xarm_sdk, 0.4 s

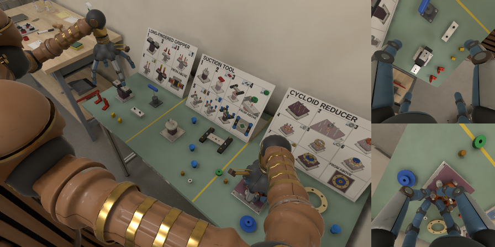R 596 -440 80, 0 0 -100, 100 7 0, 25, tips 0 -22 178, 25 0 180, 0 23 179, -22 0 178. L 449 446 214, 0 0 -100, 0 -100 0, 195, tips 0 110 179, 110 0 179, 0 -110 179, -110 0 179. Base. Camera 184 -621 900, 37 57 -73, 81 -59 -6
right.set_servo_cartesian([595.5, -439.7, 79.5, 179.9, 0.0, 93.8])
right.set_gripper_position(110)
right.move_thumb(0.0, -22.2, 178.4)
right.move_index(25.4, 0.3, 179.7)
right.move_middle(0.2, 22.7, 178.8)
right.move_ring(-22.2, -0.4, 178.4)
left.set_servo_cartesian([449.5, 446.0, 214.0, -179.9, 0.1, 0.0])
left.set_gripper_position(850)
left.move_thumb(0.0, 109.8, 178.8)
left.move_index(109.8, 0.0, 178.8)
left.move_middle(0.0, -109.8, 178.8)
left.move_ring(-109.8, 0.0, 178.8)
base.move(0.0, 0.0, 0.0)

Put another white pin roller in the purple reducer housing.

right.set_servo_cartesian([576.9, -410.4, 122.3, 179.9, -0.1, 89.4])
right.set_gripper_position(201)
right.move_thumb(0.0, -33.2, 178.4)
right.move_index(32.9, -0.3, 178.8)
right.move_middle(0.2, 32.9, 179.0)
right.move_ring(-33.2, -0.3, 178.4)
left.set_servo_cartesian([449.2, 445.8, 214.3, -179.9, 0.1, 0.0])
base.move(0.0, 0.1, 0.0)
